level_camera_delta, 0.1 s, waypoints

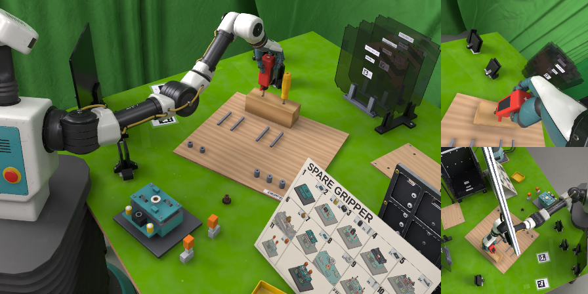R 182 885 1453, 2 100 3, 75 -3 66, 35, tips 4 28 124, 22 74 125, 5 80 127, -13 69 122, -28 69 109. Base. Camera 1088, 2 66 75, 100 -3 0

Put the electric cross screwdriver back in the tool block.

R500503500500499500486t511542481i498478494m499479494r500498500l500500500 B500500500
